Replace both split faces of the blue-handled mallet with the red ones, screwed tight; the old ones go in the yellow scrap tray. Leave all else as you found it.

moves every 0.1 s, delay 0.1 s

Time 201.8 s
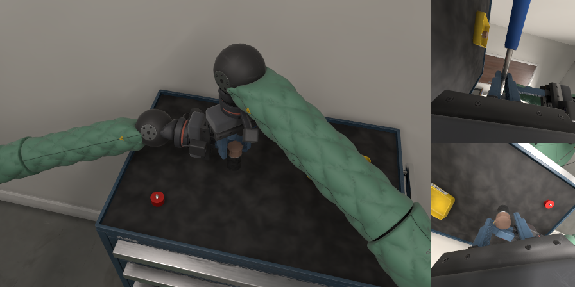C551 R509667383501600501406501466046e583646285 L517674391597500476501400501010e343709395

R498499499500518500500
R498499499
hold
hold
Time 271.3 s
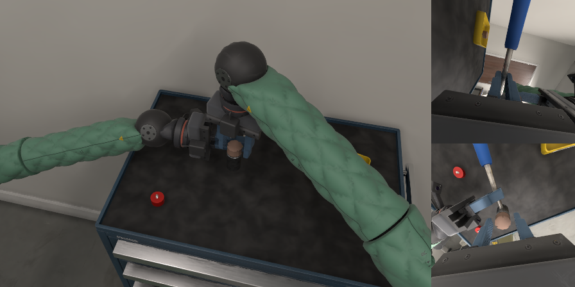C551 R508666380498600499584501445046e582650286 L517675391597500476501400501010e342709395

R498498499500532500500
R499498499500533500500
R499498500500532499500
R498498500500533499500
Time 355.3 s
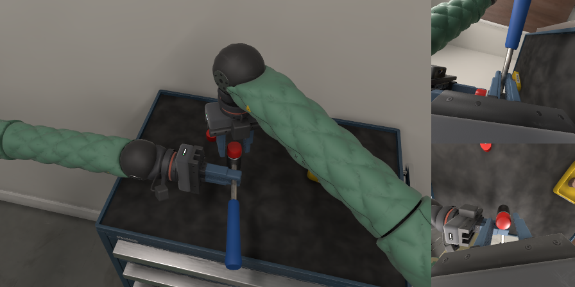C551 R509666379499600499597501523032e584637283 L512675368598500479500600499010e336689406

R499499499500500500468
hold
hold
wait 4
R499498499500510500500
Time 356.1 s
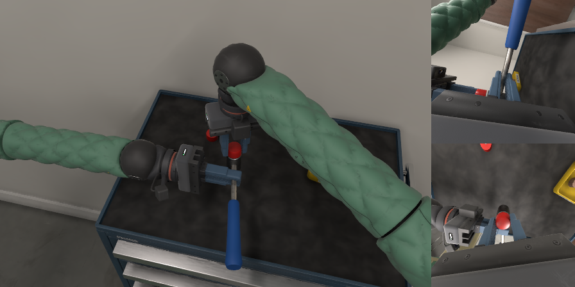C551 R509666379499600499597501523030e584637283 L512675368598500479500600499010e336689406

R499498499500522500500
R499498499500537500500
R498498499500546499500e499498503 Le502497502
R498498500500552499500
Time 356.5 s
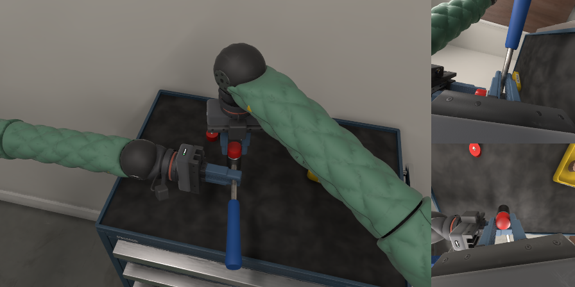C551 R509666379498600499599502486030e584637283 L512675368598500478500600498010e336688406

R498498500500553500500
R499498499500552500500
R499498499500552500500e499498502
R499498499499553500500
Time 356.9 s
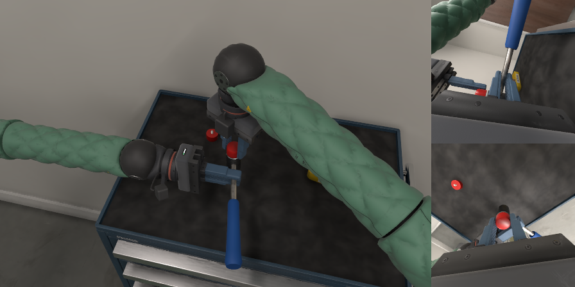C551 R508666380499600501563501422030e584636282 L512675368598500478500600498010e336688406

R498498499499552500500
R498498499500552500500
R498498499500552500500e499499503
R498498500500553501500
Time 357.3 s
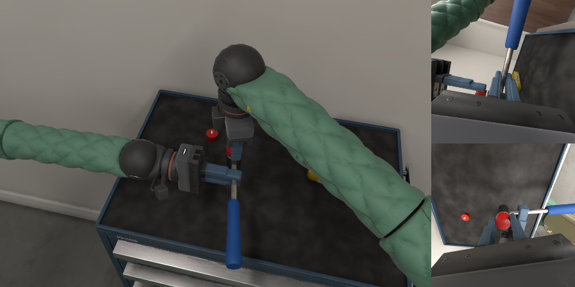C551 R508666381500600502494502400030e584635282 L512675368598500479500600498010e336688406

R498498499499553501500
R498499499499553501500e499500503
R499498499499553500500
R498498499500553500500
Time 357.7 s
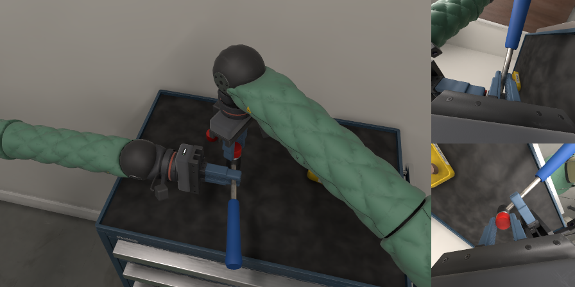C551 R508667381500600502427501431030e584633282 L512675368598500479499600498010e336688406

R498498500500552500500e499498503
R498499499500553501500
R498499499500553501500 L499497498500500499500
R499498499500553500500
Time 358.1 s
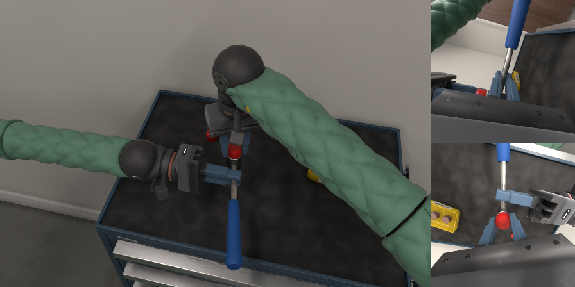C551 R509667382501600501400501499030e584632281 L512675368598500479499600498010e336689406

R499499500500552500500e499500504
R498499500500553500500
R498498500500554500500
R498500499500553500500e499499503
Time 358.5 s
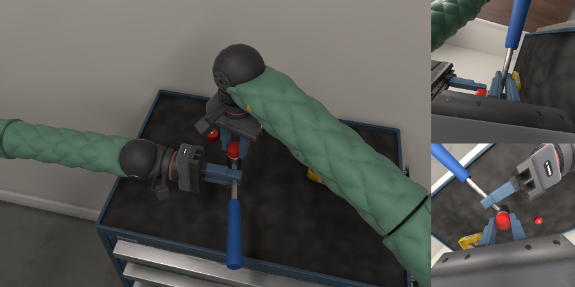C551 R510666381502600499426502567030e584631282 L512675368598500479500600499010e336688406

R499498500501553500500
R499498499501553500500
R499499499501551500500
R499499500500543500500e499499503
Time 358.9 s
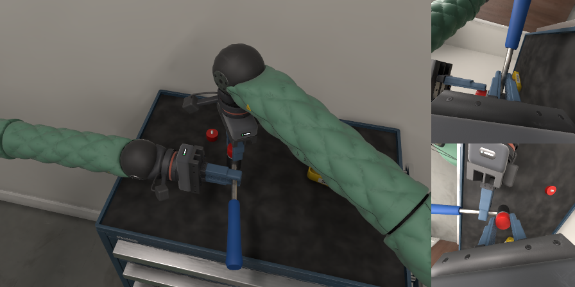C551 R510666380501600499491501600030e584630281 L512675368598500478500600499010e336688406

R498499500500532500500
R498499500501518499500
hold
hold
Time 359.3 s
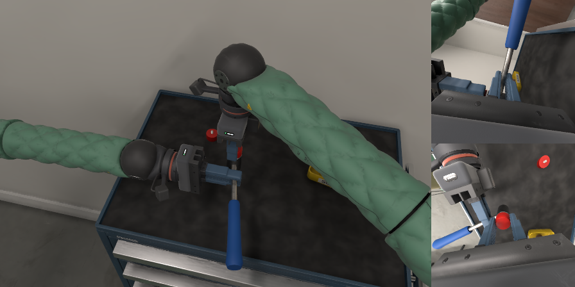C551 R510666380500600498529502596030e584629281 L512675368598500479500600499010e336688406

hold
R499499500501500500514
R499499500501500500513
hold
hold
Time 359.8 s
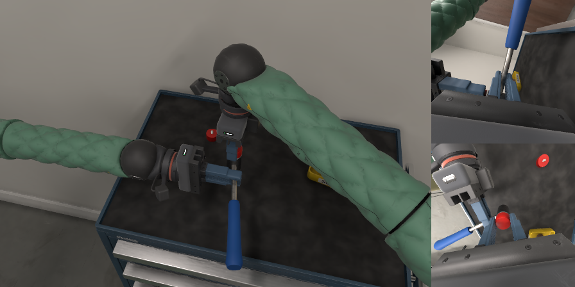C551 R510667380500600498529502596042e584629281 L512675368598500479500600499010e336688406

L498498499
hold
R498498499500494500500
R498498499500484500500
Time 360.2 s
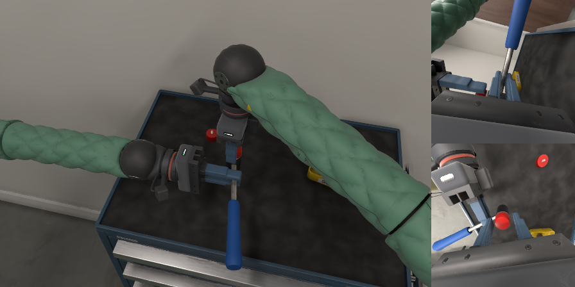C551 R510667380500600499529501596043e584629281 L512675368598500479500600499010e336688406

R498498499500471500500
R498499499500458500500
R499499499500451499500e498504505
R499498499500448499500
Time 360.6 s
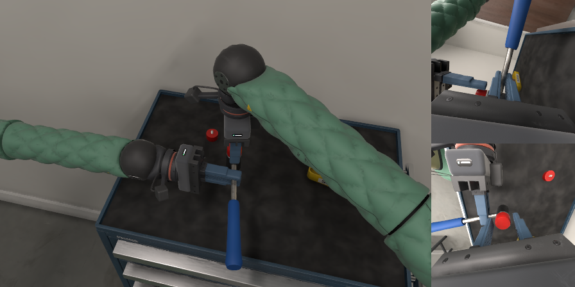C551 R510667380500600499483501599043e584630281 L512675368598500479500600499010e336689406

R498498499500447500500
R498498499500447500500
R498499499500448500500e499504504
R499498499500448500500
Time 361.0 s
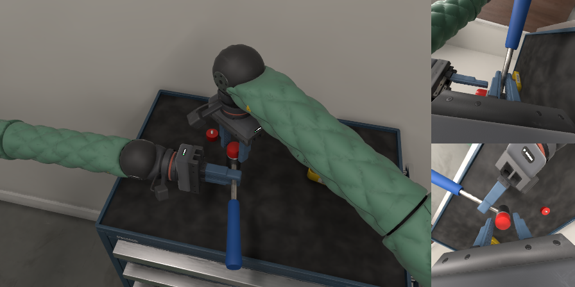C551 R510667381502600500421501561043e584632282 L512675368598500479500600499010e336689406

R499498499500447500500
R498499499500447500500
R498498500500447500500e499505504
R498498500500448500500
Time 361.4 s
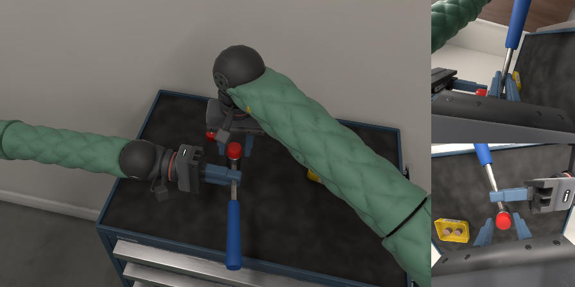C551 R509667382501600501400501490043e584633282 L512675368598500479500600499010e336688406

R498498499500447500500
R498499499500447500500
R499498499500447500500e499504503
R499498499500447500500
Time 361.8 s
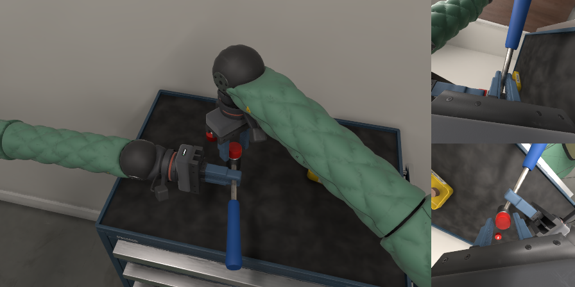C551 R508667381500600501434501425043e584634282 L512675368598500479500600499010e336688406

R498498499500448500500
R498499500500448500500
R498499499500447500500e498504504
R499498499500448500500
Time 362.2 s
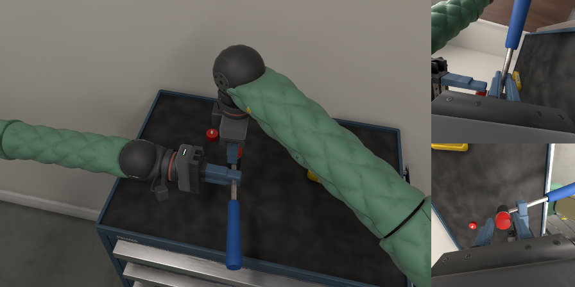C551 R507667380499600501502501400043e584635282 L512675368598500479500600499010e336688406

R499498499500447500500
R498498499500448500500
R498499499500447500500e498504505
R498498500500448500500
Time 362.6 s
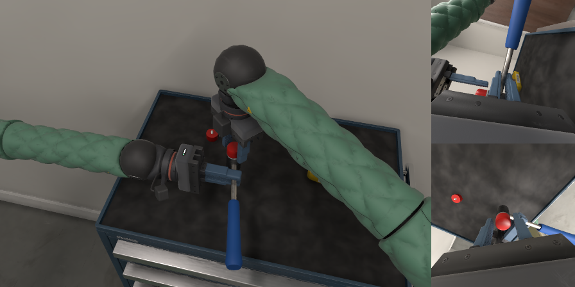C551 R508667379499600500569501428043e584636282 L512675368598500479500600499010e336689406

R498498500500446500500
R498499499500447500500
R499499499500452500500e499503504
R499498499500463499500
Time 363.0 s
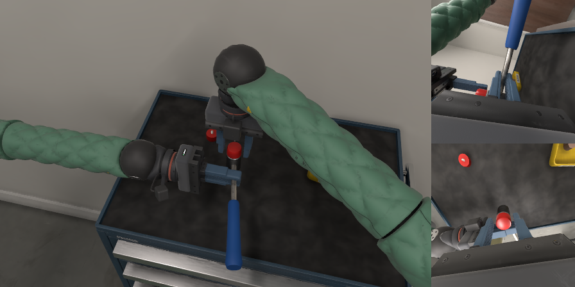C551 R508667379498600499600502495043e584637283 L512675368598500479500600499010e336689406

R499498499500477499500
R498498499500489500500
hold
hold
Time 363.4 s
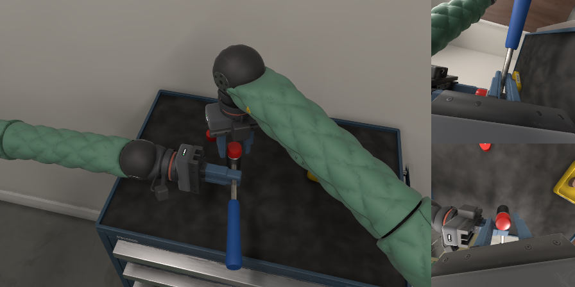C551 R509667379499600499597501524043e584637283 L512675368598500479500600499010e336689406

R499498499500501500460
R499498499500500500460
R498498499500500500460
R498499500500500500468
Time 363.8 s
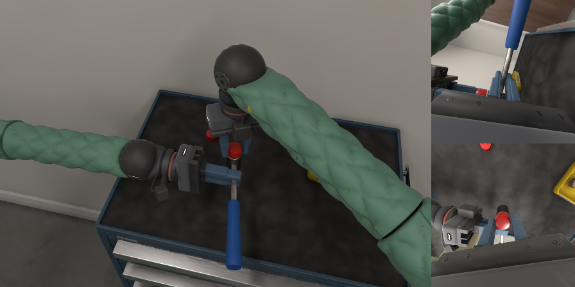C551 R509667379499600499597501523030e584637283 L512675368598500479500600499010e336689406

hold
hold
hold
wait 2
R498498499500511499500
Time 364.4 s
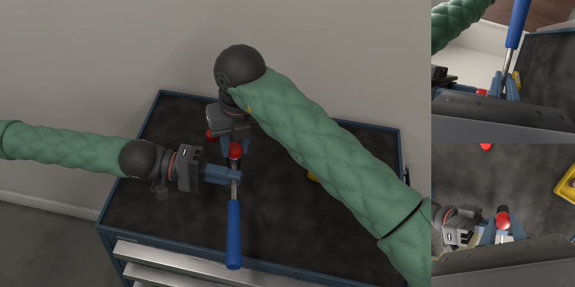C551 R509667379499600499597502523029e584637283 L512675368598500479500600499010e336689406

R498498499500523499500
R498498500500536500500
R499499500501546500500e499499502
R499499500501552500500
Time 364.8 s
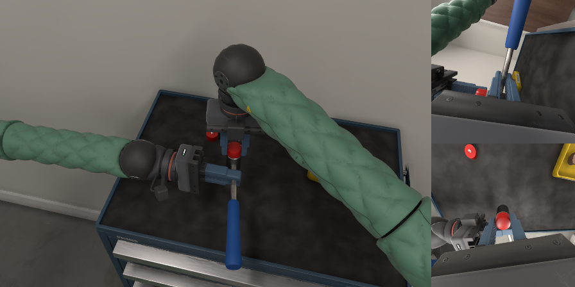C551 R508667379499600499597501477029e584637283 L512675368598500479500600499010e336689406

R498499499501552500500
R498499499500553500500
R498499500500553499500e499499503 Le502495503
R498499500500553499500
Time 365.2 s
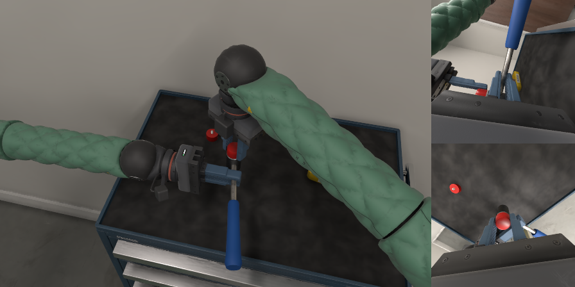C551 R508667380498600500556501417029e584636282 L512675368598500479500600499010e336689406

R498499500501553499500
R499498499501553499500
R499498499501552500500e499498502 Le503493503
R499499500500552500500
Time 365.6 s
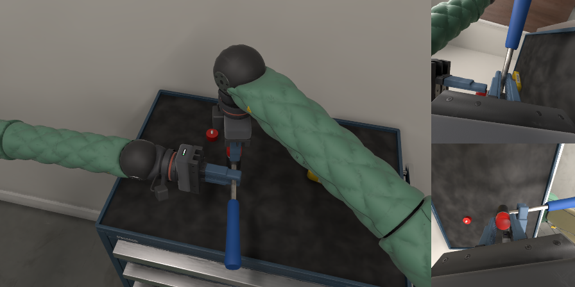C551 R508667381499600501485501401029e584635282 L512675368598500479500600499010e336688406

R498499500500553499500
R498499500500552499500
R498499500500553499500e499497503
R499498499500552500500
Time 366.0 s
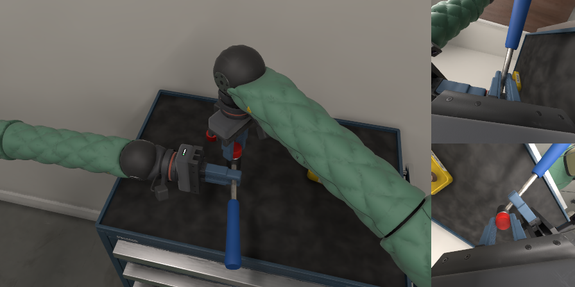C551 R508667382500600501422501438029e584634282 L512675368598500479500600498010e336689406

R498498499500553500500
R498498499500554499500
R498499499500553499500
R498499499500552500500e499499503
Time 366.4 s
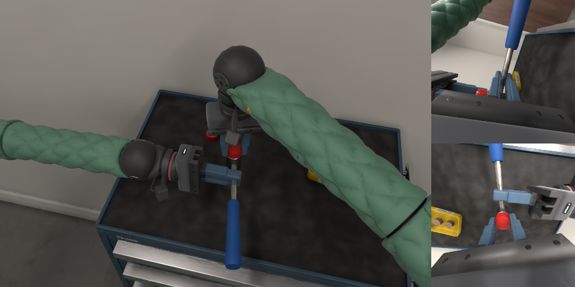C551 R509667382501600501400501508029e584633281 L512675368598500479500600498010e336689406

R499499499500552500500
R499499499499553500500
R499499499499554500500
R499499499499553500500e498498505
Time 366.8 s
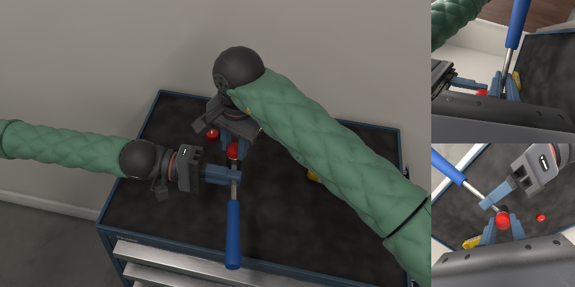C551 R510667381501600500433501574029e584632281 L512675368598500479499600498010e336688406

R498499499500552500500
R498498499500552500500
R498499499499551501500
R498499499499543501500e498499505
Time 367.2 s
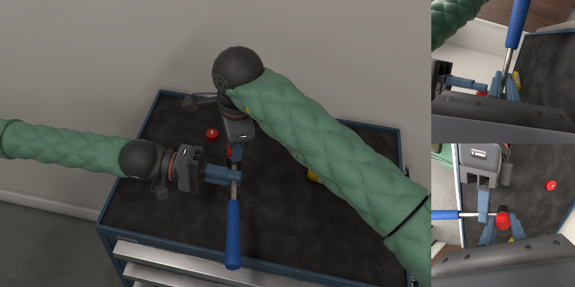C551 R510667380501600499500501600029e584630281 L512675368598500479499600498010e336688406

R498499499500531500500
R498498499500517500500
hold
hold
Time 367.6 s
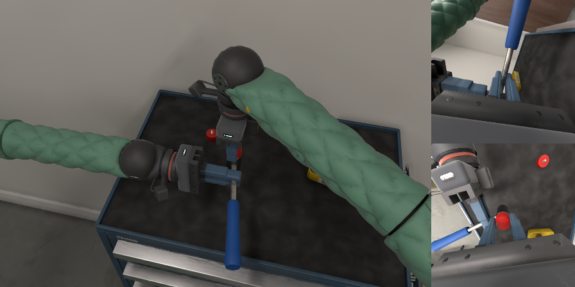C551 R510667380501600499529501596029e584629281 L511675368598500479500600499010e336688406

hold
R498499499499500500514
R498499499499500500513
hold
hold
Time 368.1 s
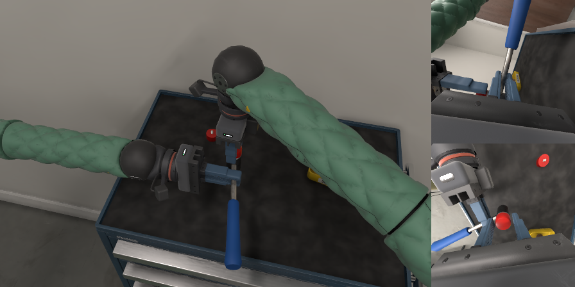C551 R510667380501600499529501596043e584629281 L512675368598500479500600499010e336688406

R499498499500498500500
R499498499500490500500
R498498499500479500500
R498498500500465500500
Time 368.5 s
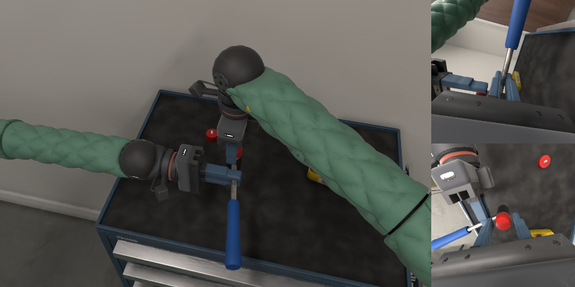C551 R510667380501600498519501598042e584630281 L512675368598500479500600499010e336688406

R498498500500454500500
R499498499500448500500e499504503
R499499499500447500500
R499498499500447500500
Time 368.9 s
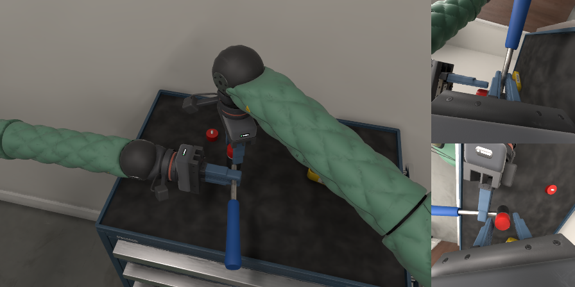C551 R510668381501600499456502590042e584631281 L512675368598500479500600499010e336689406

R498498499500448500500
R498498499501447500500e499504503
R498499499500447500500
R498498499500447500500
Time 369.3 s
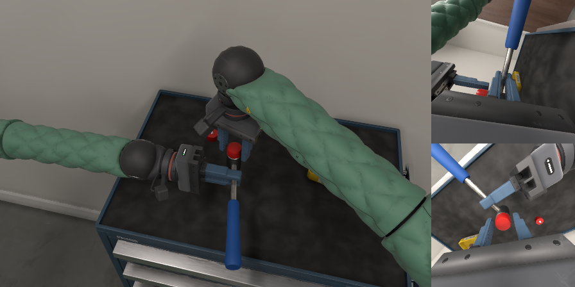C551 R510667382501600501407501536042e584632281 L512675368598500479500600499010e336688406

R498499499500447500500
R499498500500448500500e499503503
R499498499500447500500
R499498499500448500500
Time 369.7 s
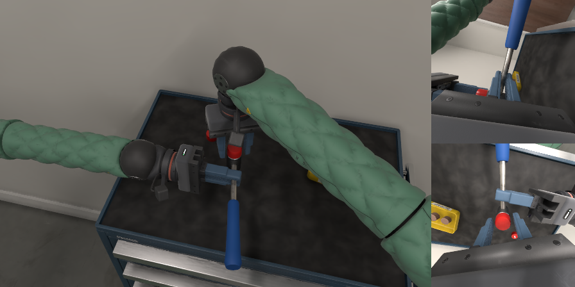C551 R509668382501600501407501464042e584633281 L512675368598500479500600499010e336689406

R498498499500447500500
R498499500500447500500e499505504
R498498500500447500500
R499498499500447500500
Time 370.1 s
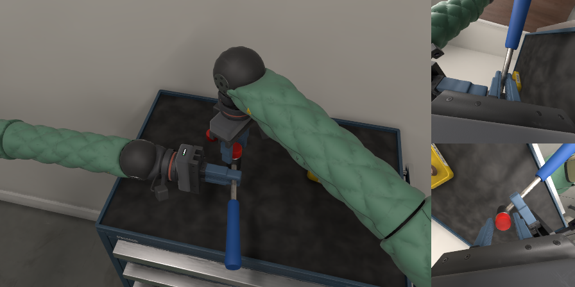C551 R508667381500600501457501410042e584634282 L512675368598500479500600499010e336689406

R498498499500448500500
R499498499500447500500e499505504
R498498499500447500500
R498498499500447500500
